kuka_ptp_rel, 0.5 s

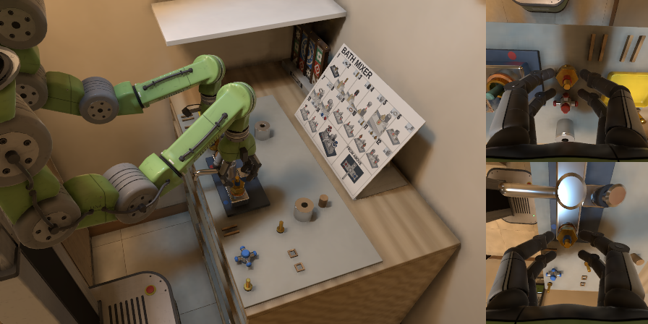R joints -23 -1 51 63 119 149 138, 487 -22 124, -1 0 -100, 100 9 -1, 37, tips 18 -27 147, 18 26 147, -18 27 147, -18 -27 147. L joints 4 -17 63 54 43 -124 -50, 487 224 57, 0 0 -100, -1 100 0, 36, tips 19 26 147, 18 -26 147, -18 -26 146, -18 26 147. Torso joints 835. Base. Camera 280 -682 896, 22 66 -72, 95 -32 0

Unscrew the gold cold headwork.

R: PTP_REL {A1 -0.03, A2 1.92, A3 -8.49, A4 3.40, A5 5.65, A6 -7.21, A7 8.30}
R: GRIP(11.3)
R: SET_thumb({thumb_x 0.0, thumb_y 13.1, thumb_z -1.5})
R: SET_index({index_x 0.0, index_y -15.3, index_z -2.2})
R: SET_middle({middle_x 0.0, middle_y -14.3, middle_z -2.4})
R: SET_ring({ring_x 0.0, ring_y 14.6, ring_z -2.0})
L: PTP_REL {A1 -0.70, A2 1.47, A3 9.45, A4 -4.72, A5 6.98, A6 -10.62, A7 7.66}
L: GRIP(25.3)
L: SET_thumb({thumb_x 0.0, thumb_y -5.3, thumb_z 0.0})
L: SET_index({index_x 0.0, index_y 5.6, index_z 0.7})
L: SET_middle({middle_x 0.0, middle_y 4.4, middle_z -0.1})
L: SET_ring({ring_x 0.0, ring_y -4.6, ring_z 0.4})
